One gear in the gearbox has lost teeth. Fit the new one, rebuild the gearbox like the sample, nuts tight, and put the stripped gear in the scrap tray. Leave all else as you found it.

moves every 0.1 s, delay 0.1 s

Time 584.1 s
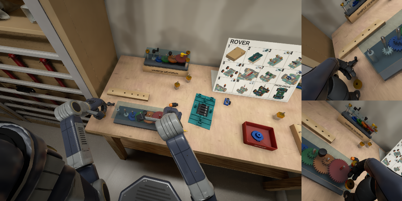C555 R516650324501600500506500600033t515523624i524571625m506572625r490540566l479539559e548632234 L433663344500600500478500402034t515477625i524429625m506428626r490460566l479461560e454632250 E512555

R501499500500452501500
R501500501500452501500
R500500500500451500500e478497524
R500499500500450500500
R500499499500449501500
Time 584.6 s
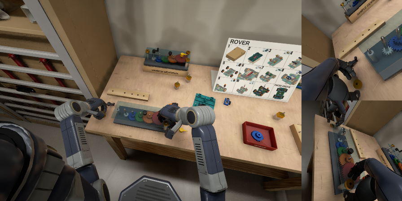C555 R516650324501600500423501564033t515523624i524571625m506572625r490540566l479539559e541631243 L433663344500600500478500402034t515477625i524429625m506428626r490460566l479461560e454632250 E512555

R501499499500449500500
R501499499500456500500
R501499500499467500500
R501499499499480500500
R501499499500492500500
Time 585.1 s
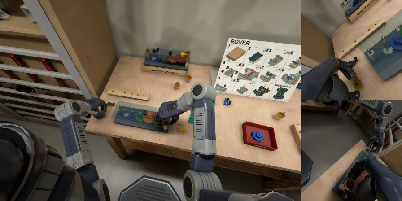C555 R516650324500600500401500489033t515523624i524571625m506572625r490540566l479539559e537625261 L433663344500600500478500402034t515477625i524429625m506428626r490460566l479461560e454632250 E512555

hold
hold
hold
Rt500503500i500496500m500495500
hold
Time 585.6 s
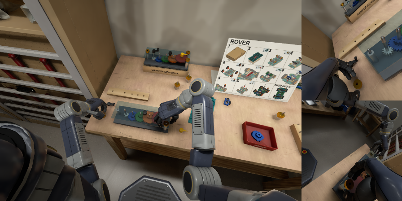C555 R516650324500600500401500486032t515523624i524570625m506571625r490540566l479539559e537625261 L433663344500600500478500402034t515477625i524429625m506428626r490460566l479461560e454632250 E512555

Rt500503500i500496500
Rt500503500i500496500m501495500
Ri500496500
Rt500503500i500496500m500496500
Rt500503500i500500501
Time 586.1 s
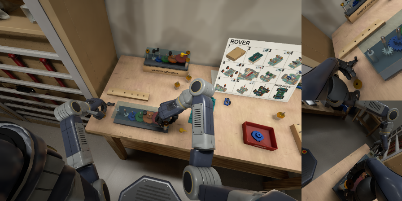C555 R516650324500600500401500486021t515528624i524564625m506563625r490540566l479539559e537625261 L433663344500600500478500402034t515477625i524429625m506428626r490460566l479461560e454632250 E512555

Rt500499500m500499500
R501500499500506500500t501507499i499496499m500496499r500500499l500500499
R500500499500514500500t501514496i499492497m500493497r500500497l500500497
R500500498500524500500t501510498i499494498m500495498
R500499498501534500500t501511497i499494498m500495498r500500497l501500497
R500499498501539500500t503512497r500500497l501501497e506510465
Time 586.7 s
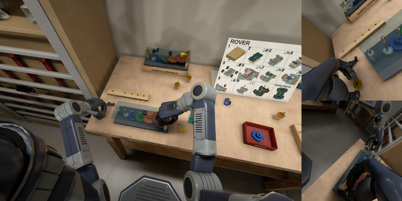C555 R516650324500600500401500515018t514529624i524563625m506561625r490540563l479539557e538629252 L433663343500600500478500402034t515477625i524429625m506428626r490460566l479461560e454632250 E512555

R500500498500540500500t503515496i499493498m499494498
R500500499500540500500t504517495i498492498m499493497r500500497l500500498
R500500499500541500500t505518494i498491497m499492496r500501497l500500498
R500500498501541500500
R499500499501540500500t504520494i499488497m500490497r500501498l500501498
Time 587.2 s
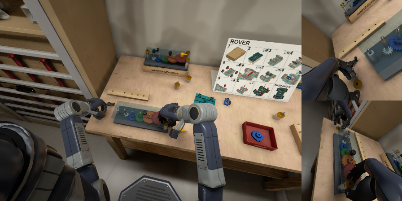C555 R516650324500600500440501580017t514530624i523563625m505561624r490540559l479540553e546632235 L433663344500600500478500402034t515477625i524429625m506428626r490460566l479461560e454632250 E512555

R499500499500540500500r500501498
R499499499500541500500
R499500499500541500500t504519494i498490496m500492496r499501499l500501499
R499500499500541499500t504514496i498492497m500494497r499501499
R499500499500541499500t504510497i498495498m500496498
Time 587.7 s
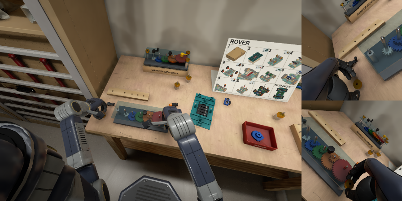C555 R516650324500600500514500599016t514530624i525562625m506560625r490542557l479541551e545632236 L433663344500600500478500402034t515477625i524429625m506428626r490460566l479461560e454632250 E512555

R499500499500541500500t504508498i498495499m500497499r500501499l500501500e470495513
R499500499500541500500
R499500499499541499500t504513497i499493498m500495498
R499500500499540499500t504514497
R499500500500540500500t504513497
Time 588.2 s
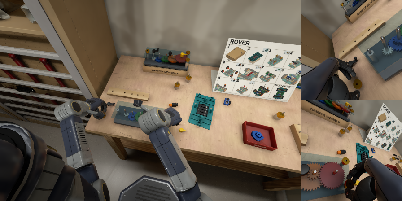C555 R517650324500600500580500560017t514529624i524562626m506561625r490543556l478542551e528628244 L433663344500600500478500402034t515477625i524429625m506428626r490460566l479461560e454632250 E512555

R499500499500536500500t504512497i498494498
R499500500499527500500t505511497m500496498e474485514
R499500500499516500500t505509498i499495499
Rm500496499
R500500500500502500500t505513497i499492498m500494498
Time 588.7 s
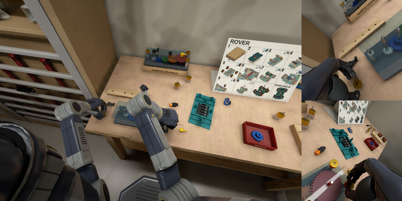C555 R517650324500600501599500515018t514530624i524563626m506561625r490543556l478542551e518622250 L433663344500600500478500402034t515477625i524429625m506428626r490460566l479461560e454632250 E512555

Rt504513496
Rt504511497i498493498
R499500500499499500500t502505499i499497499m500497499
Rt500499500i501500500m500501500
Rt500498500i500502500m500502500
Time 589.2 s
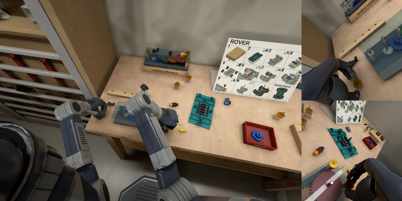C555 R517650324501600501599499514019t514529624i524564626m506562625r490543556l478542551e518622250 L433663344500600500478500402034t515477625i524429625m506428626r490460566l479461560e454632250 E512555

Rt500497500i500503500m500503500
Rt500496500i500504500m500504500
Rt500494500i500507500m500508500r500499502l500499502
Rt501496500m500508499r500499504
Ri500503499r500497505l501498506
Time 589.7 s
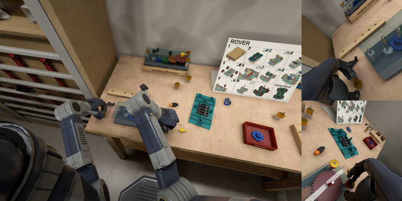C555 R516650324501600500599499514033t514523624i524571626m506571625r490542558l478541552e518622250 L433663344500600500478500402034t515477625i524429625m506428626r490460566l479461560e454632250 E512555

Rm500501500r500499506l500499503
Rr500500504l501498504
R501500499500493500500r500501503l501499503
R501500499500483500500r500500502l501499503
R501499499500470500500r500500502
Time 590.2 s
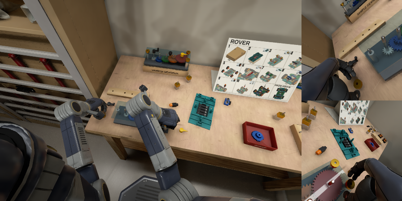C555 R516650324501600500596499526034t515522624i524571625m506572625r490541564l479539558e521623248 L433663344500600500478500402034t515477625i524429625m506428626r490460566l479461560e454632250 E512555

R502499499500458500500l500500501
R501500498500451500500r500500501
R501500499500449501500
R501499499500449501500
R500499499500450500500
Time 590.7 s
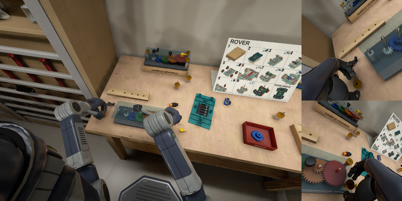C555 R516650324500600500538500593034t515522624i524572625m506572625r490541566l479539559e542631237 L433663344500600500478500402034t515477625i524429625m506428626r490460566l479461560e454632250 E512555

R500499499500450500500
R501499499500451501500
R501500499500452501500
R501500500500452501500e489499508
R501500500500452501500
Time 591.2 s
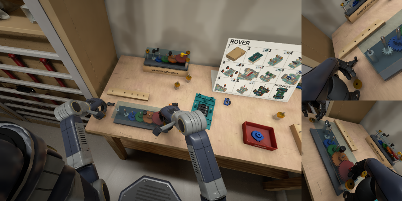C555 R516650324501600500447501585034t515522624i524572625m506572625r490541566l479539559e546632236 L433663344500600500478500402034t515477625i524429625m506428626r490460566l479461560e454632250 E512555

R501500500500450501500
R501499500500449500500
R500499500500449500500
R501499499500454500500e486486542
R501499499500464500500
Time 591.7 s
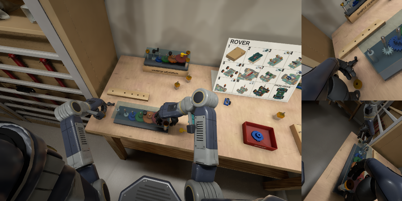C555 R516650324500600500400500507034t515522624i524572625m506572625r490541566l479539559e536627256 L433663344500600500478500402034t515477625i524429625m506428626r490460566l479461560e454632250 E512555

R501499499500477500500
R501499499500490500500
hold
hold
Rt500503500i500498500m501497500
Rt500504500i500491500m501495500
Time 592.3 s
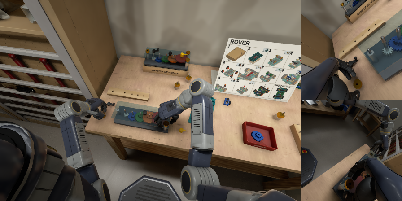C555 R516650324500600500401500486034t515522624i524571625m506572625r490541566l479539559e535625261 L433663344500600500478500402034t515477625i524429625m506428626r490460566l479461560e454632250 E512555

Rt500504500i500496500m500495500
Rt500504500i499496500m500495500
Rt500504500i499497500m500495500
hold
Rt500501500i500499500m500499500
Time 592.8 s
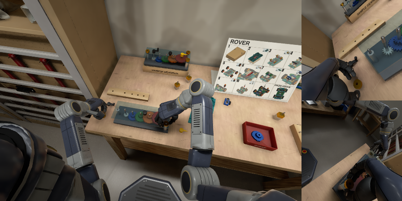C555 R516650324500600500401500486021t515528624i524565625m507564625r490541566l479539559e535625261 L433663344500600500478500402034t515477625i524429625m506428626r490460566l479461560e454632250 E512555

Rt501509498i500496499m500496498r500500498l500500499
Rt501517495i499493498m499493497r500500497l500500497
Rt502520493i499491497m499491496l501500497
R500499498500501500500t502520493i498489496m499491496r500500497
R500499498500508500500t501514496i499491498m500494498r500500497l501501498
R500499499500517500500t501513497i499492498l500500498
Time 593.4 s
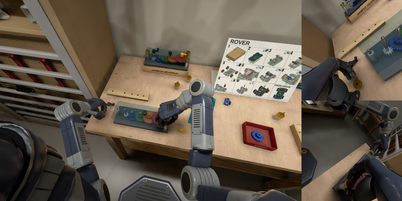C555 R516650323500600500400500492017t514531624i524564625m506561624r490541562l479539556e536625259 L433663343500600500478500402034t515477625i524429625m506428626r490460566l479461560e454632250 E512555

R500499498500527500500t502513496r500500497l500500498
R500500498501536500500t503514496m500495498l500500498
R500500498501540500500
R500500498500540500500t504517495i498492498m500493498r500501497l500501498
R500500499500540500500t505520494i498491497m500492497
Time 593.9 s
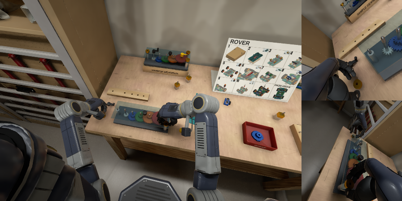C555 R516650324501600500416501555017t513530624i524563625m506561625r490541558l479540553e540631243 L433663344500600500478500402034t515477625i524429625m506428626r490460566l479461560e454632250 E512555

R500500499500541500500t505520493i498490497
R500500499501541500500t505519494i498491497r500501499l500501499
R499500499501541500500t505517494m500494497
R499500499501541500500t505516495i499492497r499501499l500501499
R499501499500540500500m499494498r499501499
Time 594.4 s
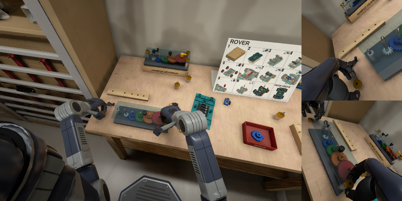C555 R516650324500600500480500598017t514530624i523563625m507561624r490542556l478541551e548632233 L433663344500600500478500402034t515477625i524429625m506428626r490460566l479461560e454632250 E512555

R499500499500540500500t504519494i499490497m499493498
R499500500500541500500t504520493m499493497e478498509
R499500500500541499500m500493497
R499500499500541499500t505520493
R499500500500541499500
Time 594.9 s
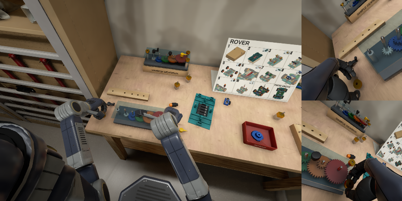C555 R517650324500600500554500584016t514530624i524563625m506560625r490543556l478542551e538631238 L433663344500600500478500402034t515477625i524429625m506428626r490460566l479461560e454632251 E512555

R499500500500541500500
R499500500500541500500
R499500500500540500500
R499500500499533499500e469483517
R500500501499524500500
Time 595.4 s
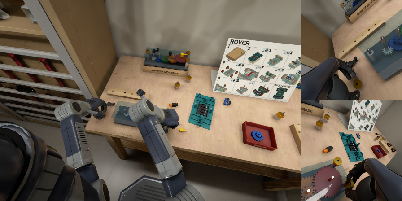C555 R517650324500600500597500526016t514531624i524563625m506561625r490543556l478542551e520623248 L433663344500600500478500402034t515477625i524429625m506428626r490460566l479461560e454632250 E512555

R500500500500514500500e484490506
Rt506520493i498489496
hold
hold
Rt504511497i499494498m500496498
Rt500501500i500499500m500499500
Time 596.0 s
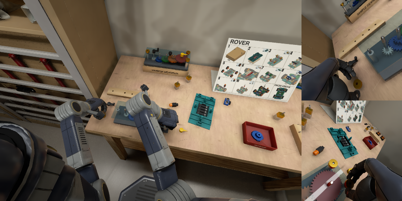C555 R517650324500600501599500514019t513529624i524564625m506562625r490543556l478542551e516621249 L433663344500600500478500402034t515477625i524429625m506428626r490460566l479461560e454632250 E512555

Rt500499500i500501500m500501500
Rt500498500i500503500m500503500
Rt501497500i500504500m500504500
Rt501494500i500506500m500508500r500499502l500499501
Rt501494500i500505500m500507500r500499504l500499503
R501499499t501496500l501498506
Rr500499506
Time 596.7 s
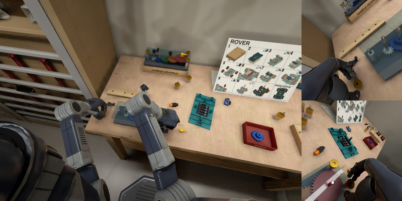C555 R517650324500600500599500514033t515523624i524571625m506571625r490542559l478540554e516621249 L433663344500600500478500402034t515477625i524429625m506428626r490460566l479461560e454632250 E512555

Rr500500504
R501499499500495500500r500501503l500500502
R501500499500485500500r500500502l500500502
R501501498500472500500r500500502
R501500498500460500500l500500502
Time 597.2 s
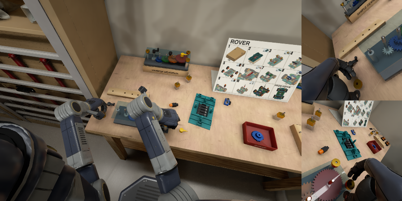C555 R517650324500600500593500537034t515522624i524571625m506571625r490541564l478539558e522625245 L434663344500600500478500402034t515477625i524429625m506428626r490460566l479461560e454632250 E512555

R501499499500452500500r500499501
R500499499500449500500r500499501
R500499499500449500500
R501499499500450501500
R501499499500450501500
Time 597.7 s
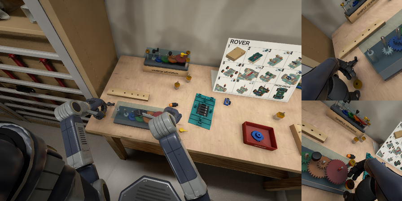C555 R516650324501600500523500597034t515522624i524571625m506571625r490540566l478539560e544632235 L433663344500600500478500402034t515477625i524429625m506428626r490460566l479461560e454632250 E512555

R501499499500451500500
R501500499500453500500
R501500499500453501500
R501499500500453501500
R500499500500452501500
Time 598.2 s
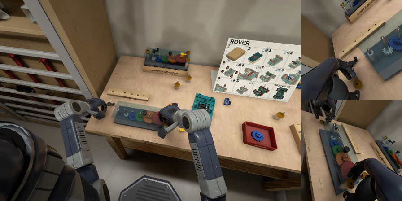C555 R516650324501600500436501577034t515522624i524571625m506571625r490540566l478539560e545632237 L433663344500600500478500402034t515477625i524429625m506428626r490460566l479461560e454632250 E512555

R500500500500450501500
R500500500500449500500
R501499500500452500500
R501498499500461500500
R501499499500473500500
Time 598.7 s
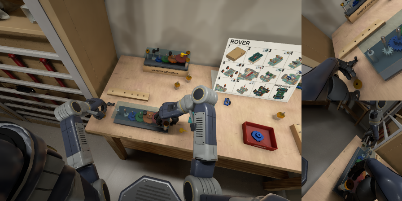C555 R516650323500600501400500498034t515522624i524571625m506571625r490540566l478539560e537626258 L433663344500600500478500402034t515477625i524429625m506428626r490460566l479461560e454632250 E512555

R501499499500486500500
hold
hold
hold
Rt500508500i500495500m500496500
Rt500509500
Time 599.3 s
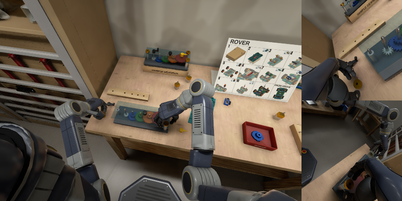C555 R516650324500600501401500486034t515522624i524571625m506571625r490540566l478539560e536625261 L433663344500600500478500402034t515477625i524429625m506428626r490460566l479461560e454632250 E512555

Rt500504500i500495500m500496500
Ri500495500m500496500
Rt500497500m500496500
Rm500496500
Rt501507499i499497499m500499499r500500499l501500499
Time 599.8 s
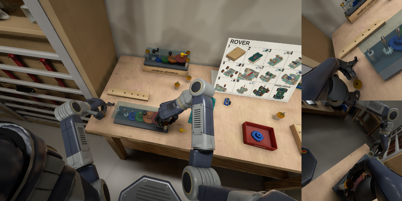C555 R516650324500600500401500486023t515527624i524564626m506564625r490540566l478539560e536625261 L433663344500600500478500402034t515477625i524429625m506428626r490460566l479461560e454632250 E512555

Rt502516496i498494498m500496498r500500497l501500497
Rt502521494i498491497m500494497
Rr500500497l501500497
R500500498500505500500t502519494i499488496m500493497r500500497l501500498
R500500498500514500500t502512497i499491498m500496499l500500498
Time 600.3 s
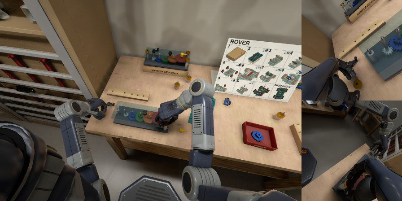C555 R516650324500600500401500487017t515531624i524563625m506562624r490540562l479539556e536626260 L433663344500600500478500402034t515477625i524429625m506428626r490460566l479461560e454632250 E512555

R500500499500524500500r500500497l500500498
R500500499500534500500t503515496m500495499l500500498e502509471
R500501499500539500500t504517495i498491497m500494498r500501497l500501498
R500501499500541500500t504520493i498490496m500494497l500501498
R500501499500541500500r500501498
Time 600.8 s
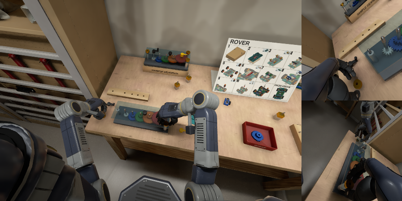C555 R516650324500600500410500544017t514530624i524562625m506562624r490541558l479540553e540630244 L433663344500600500478500402034t515477625i524429625m506428626r490460566l479461560e454632250 E512555

R500501499500541500500r500501498l500501499
R500501499501541500500t505519494l500501499
R500501499501541500500
R499500499500541500500r500502499l500501499
R499500499500540500500
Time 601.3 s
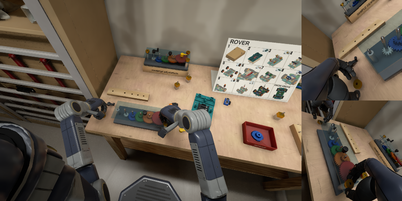C555 R516650324500600500468500595017t514531624i524563625m506562623r490542556l478541551e548632233 L433663344500600500478500402034t515477625i524429625m506428626r490460566l479461560e454632250 E512555

R499501499501540499500
R499501500500541499500
R499500500500541500500e473497512
R499500500500541500500
R499500500500541499500
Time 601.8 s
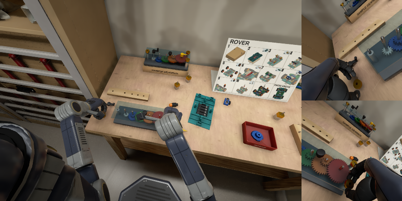C555 R517650324500600500543500590017t514530624i524562625m506561623r490543555l478542551e539631238 L433663344500600500478500402034t515477625i524429625m506428626r490460566l479461560e454632251 E512555

R500500500500541499500
R500500500500541500500
R500500500500541500500
R500500500500536500500
R500500500500528499500e473484514
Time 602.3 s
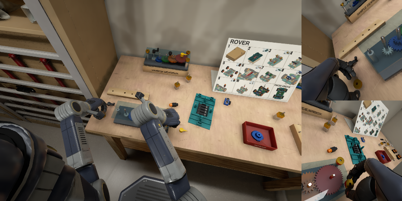C555 R517650324500600501594500534017t514530624i524562625m506562623r490543555l478542551e522624248 L433663344500600500478500402034t515477625i524429625m506428626r490460566l479461560e454632250 E512555

R500500500499517499500
Rt507519494
R501500500500501500500
hold
Rt506518494
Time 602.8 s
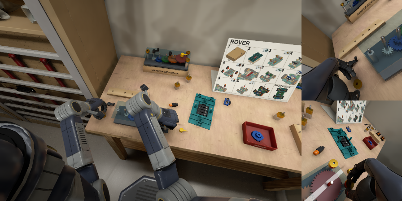C555 R517650324501600500599499514017t514530624i524563625m506562623r490543555l478542551e517621250 L433663344500600500478500402034t515477625i524429625m506428626r490460566l479461560e454632250 E512555

Rt502509498i499495499m500497499
Rt499500500i500501500m500501500
Rt500498500i500502500m500502500
Rt500497500i500503500m500503500
Rt501497500i500504500m500504500
Rt501495500i500505500m500506501r500498502l500499502
